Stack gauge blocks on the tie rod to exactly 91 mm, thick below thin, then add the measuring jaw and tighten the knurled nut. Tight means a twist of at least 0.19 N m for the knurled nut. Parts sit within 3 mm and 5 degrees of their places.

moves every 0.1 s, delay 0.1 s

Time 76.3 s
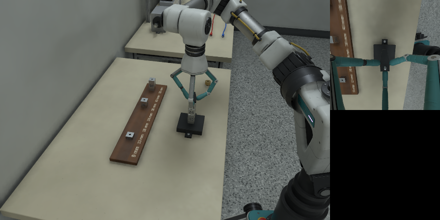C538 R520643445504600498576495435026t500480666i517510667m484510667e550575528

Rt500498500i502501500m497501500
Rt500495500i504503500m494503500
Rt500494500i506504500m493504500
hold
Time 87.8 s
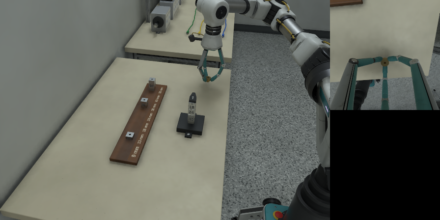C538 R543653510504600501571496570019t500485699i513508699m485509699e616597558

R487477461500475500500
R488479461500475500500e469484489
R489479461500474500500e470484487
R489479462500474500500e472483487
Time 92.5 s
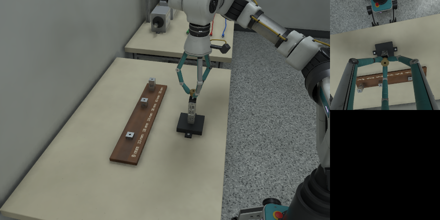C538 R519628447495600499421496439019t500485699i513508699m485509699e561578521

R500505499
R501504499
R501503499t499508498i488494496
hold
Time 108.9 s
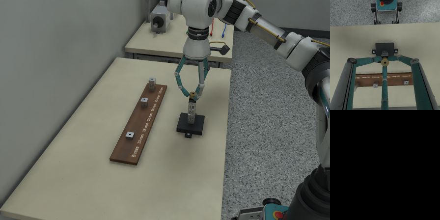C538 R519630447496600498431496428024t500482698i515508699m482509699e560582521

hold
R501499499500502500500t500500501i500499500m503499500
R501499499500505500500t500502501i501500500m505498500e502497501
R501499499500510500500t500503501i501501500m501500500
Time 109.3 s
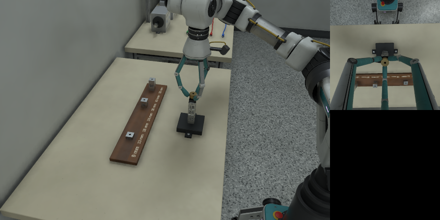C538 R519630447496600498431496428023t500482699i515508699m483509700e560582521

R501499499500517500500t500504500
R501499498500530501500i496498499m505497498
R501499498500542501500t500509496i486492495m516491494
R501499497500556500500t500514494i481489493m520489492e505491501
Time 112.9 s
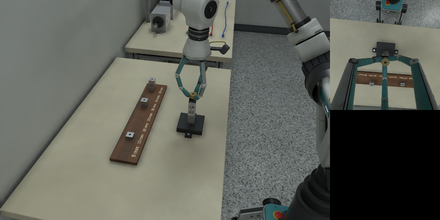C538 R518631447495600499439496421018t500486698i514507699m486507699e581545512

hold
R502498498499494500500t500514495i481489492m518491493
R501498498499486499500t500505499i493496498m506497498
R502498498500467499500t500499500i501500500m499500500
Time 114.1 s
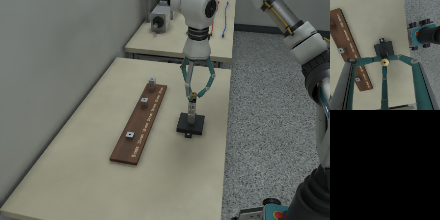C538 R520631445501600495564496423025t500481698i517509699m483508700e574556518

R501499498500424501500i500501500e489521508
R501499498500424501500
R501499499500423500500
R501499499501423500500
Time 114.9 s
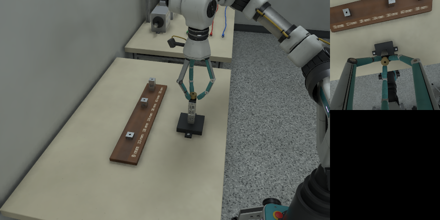C538 R522631446504600501573496568026t500481699i517509699m483509700e567568521

R501500499501424500500
R501499498500424500500t500499500i501501500
R501499498500423500500t500499500e493516502
R501499499500423500500
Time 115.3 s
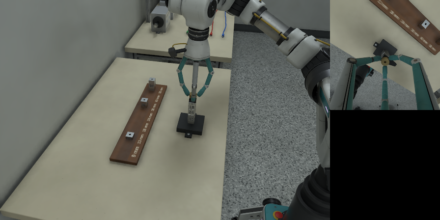C538 R521631447503600503511496599028t500480699i518510699m482510700e564573521

R501498499500423500500
R501498498500424500500e495510500
R500499498500424500500e498506501
R501499499500424501500
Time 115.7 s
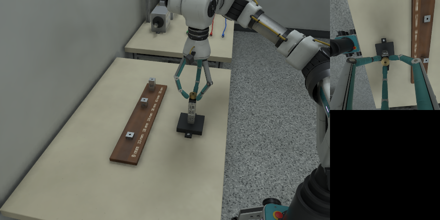C538 R520631448499600504435497576029t500480699i518510699m482510700e562578522

R501499499500424501500e501501502
R501499500500424500500e501501502
R500499499501424500500
R501499498501423500500e497508501
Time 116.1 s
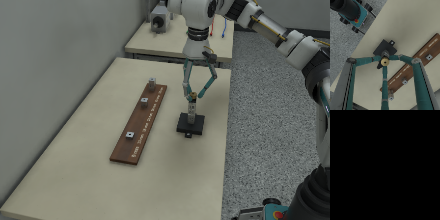C538 R519631448496600501400496496029t500480699i518510699m482510700e562578522

R501500498500427500500
R501500499500446500500
R501499499500468500500
hold
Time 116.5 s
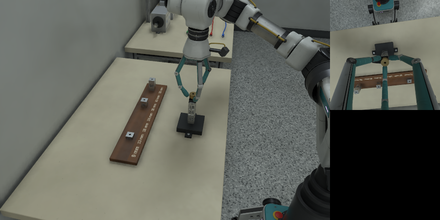C538 R519631447496600499424496435029t500480699i518510699m482510700e561580521

hold
hold
R501499499
Rt500502500i498499500m503499500
R501499499500502500500t500504500i496498500m505497500
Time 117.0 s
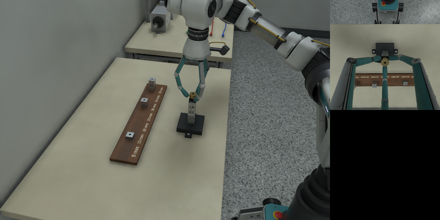C538 R519631447496600498433496426029t500480699i518510699m482510700e560581521

R501499499500505500500t500504500
R501499499500511500500t500504500i496498500m501499499
R501499499500518500500t500499500i496498500m500500499
R501499499500530500500t500504499i495497498m507495498
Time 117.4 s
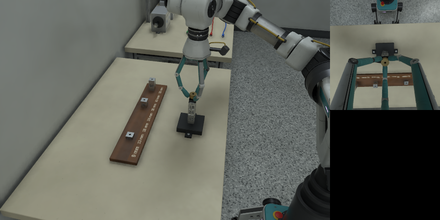C538 R519631447496600498431496428022t500483699i515509699m485509700e560581521

R501499499500543500500t500510497i487493495m515491495e505491501
R501499499500556500500t500509497i488495495m514492495
R501498499500566500500t500510496i485494494m515490494
R501498499500572500500t500511496i482493493m517488493e508486502
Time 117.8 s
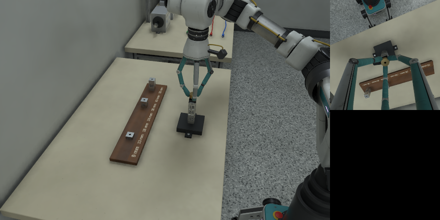C538 R519631447496600500408496461019t500485699i515506699m487509699e562578522

R501498499500576500500t500512496i481492493m518486492
R501498499500577500500t500513496i479492492m519486492
R502498499500577500500t500515495i477491491m522484490e509485500
R502498499500577500500t500517494i474490490m524483489
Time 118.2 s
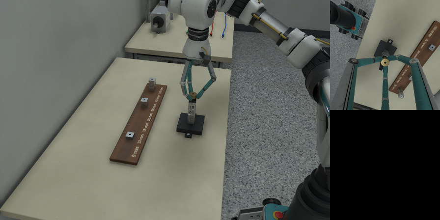C538 R520631448497600503407496537018t500485698i515506699m487509699e564574522

R502498499500577500500t500518493i473490488m525482488e510483499
R502498499500578500500
R502498499500578500500i472490489e510483498
R502498500500578500500
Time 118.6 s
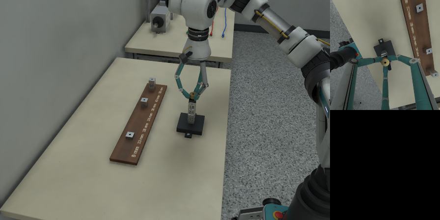C538 R521631448500600504464496593018t500486698i515505699m488509699e567569521

R502498500500577500500e510482496
R502498500500577500500i472491489
R502498499500577500500e510481494
R502498499500577500500
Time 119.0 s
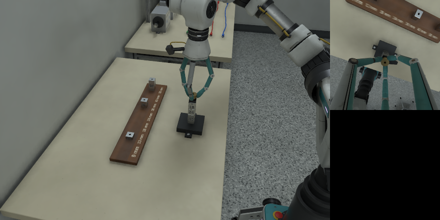C538 R521631447503600502544496590018t500485698i514505699m487508699e570563520

R502498499500577500500i472493489m525482488e512480494
R502498499500577500500
R502498498500578500500e513479492
R502498498500578500500
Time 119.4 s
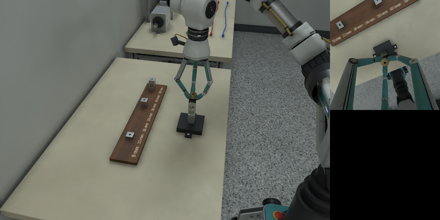C538 R521631446504600499596496529018t500485698i513506699m486508699e573557518

R502497498500578500500
R502497498500577500500e508488495
R502497498500577500500t500515495i478494492m523486490e503495498
R501497498500577500500t500517494i476492491m526484488e501498499
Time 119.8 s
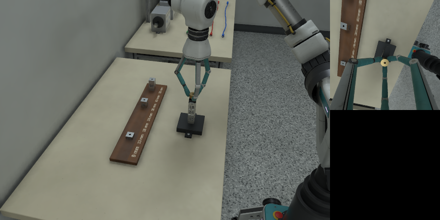C538 R520631445502600496586496449018t500485698i513506699m486507699e577551515

R501497498500577500500t500518494i475491490m528484487e499502501
R501497498500577500500
R501497498500578500500
R501497498500578500500
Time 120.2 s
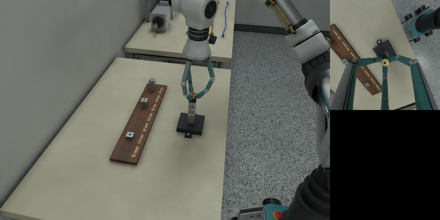C538 R519631445499600496521496402018t500485698i513506699m486508700e578550515

R500497498500574500500t500515495i477492491m525484488
R500497498500554500500t500517494i474491490m527483487
R500497499500532500500
Rt500511496i482496493m520487491
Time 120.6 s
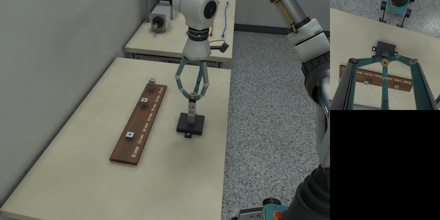C538 R519631446496600498447496415018t500485698i513506699m486508700e581545511

Rt500512496i480495493m521487490
Rt500515495i477493491m524485489
Rt500517494i475491490m527484487
Rt500513496i480493493m521487491
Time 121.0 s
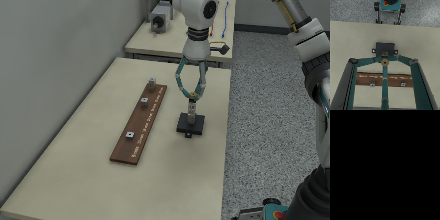C538 R519631447496600498437496422018t500485698i513507699m486508700e581544511

R501498499500494500500t500504499i493498498m507495498
R501498499500486500500t500499500i500501500m499500500
R501498499501467500500t500499500i501501500m499501500
R501499499501449500500t500498500i502501500m499501500
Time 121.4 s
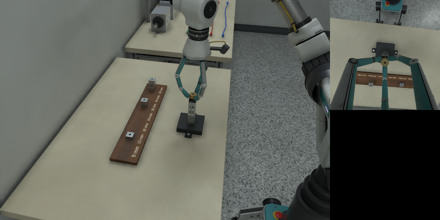C538 R519631446496600498443496418021t500484699i515508700m484509700e581544511

R500500498500434500500t500498500i502501500m499501500
R501500498500427500500e486523514
R501499499500425500500m499501499
R501499499500424501500i501501500
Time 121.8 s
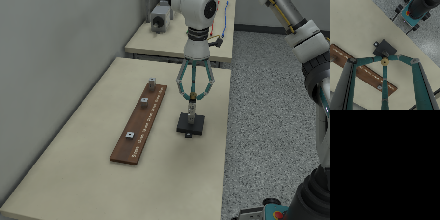C538 R519631445498600496507496400025t500481699i517509700m483510700e577550515

R501499499500424500500t500499501
R501500499500424500500t500499500e487523510
R501499499501424500500t500499500
R501498499501424501500
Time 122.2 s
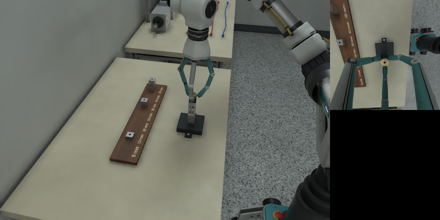C538 R520631445502600495577496436028t500480699i517510700m482510699e573557518

R501498499500423501500
R501499499500423500500e490520507
R501499498500423500500i500501500
R501499498501424500500
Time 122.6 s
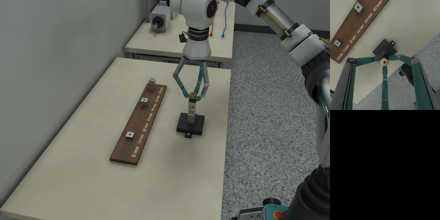C538 R521631445504600498599496512028t500480699i518510700m482510699e570563520

R501499498501424500500
R501499499500424500500e490519503
R501499499500424500500
R501499498500423500500
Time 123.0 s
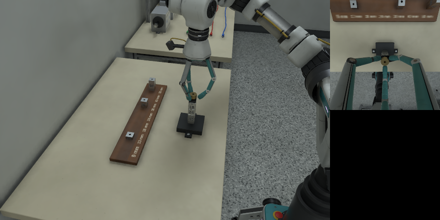C538 R522631446504600502559496580028t500480699i517510700m482510699e566569521

R501499499500423500500
R501499499500423500500e492519503
R501499499500424500500
R502499499500424500500e494515502
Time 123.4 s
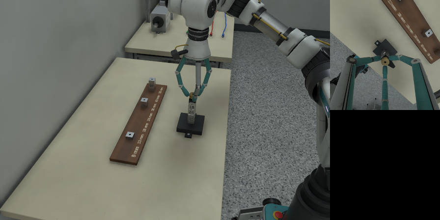C538 R521631447501600504482496598028t500480699i517510700m482510699e564574522

R501499499500424500500
R501499499500423500500e500505503
R501499499500423500500
R501499499500423501500e499504501
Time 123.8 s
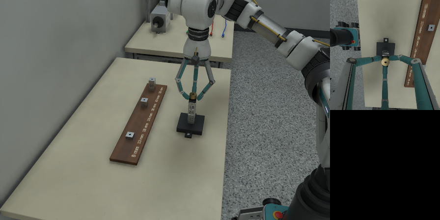C538 R520631448498600504416497554028t500480699i517511700m482510699e562578522

R501499499501424500500e500500500
R501499499501424500500e501500501
R501499498500424500500
R501499498500427500500e497508501
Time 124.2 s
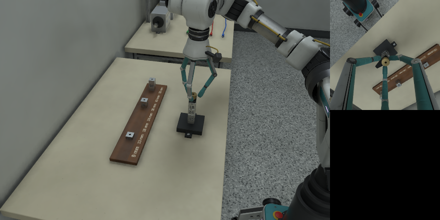C538 R519631448496600501403496476028t500480699i517511700m482510699e562578522

R500500499500446500500
R500499499500468500500
hold
hold
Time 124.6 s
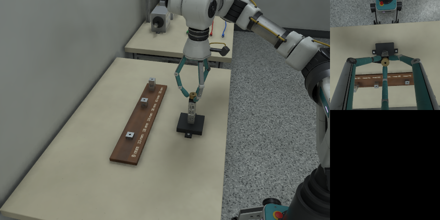C538 R519631447496600499430496428028t500480699i517511700m482510699e561580522

hold
hold
R501499499500502500500t500502500i497498500m502499500
R501499499500505500500t500504500i496497500m504498500
R501499499500511500500i496497500m504498500
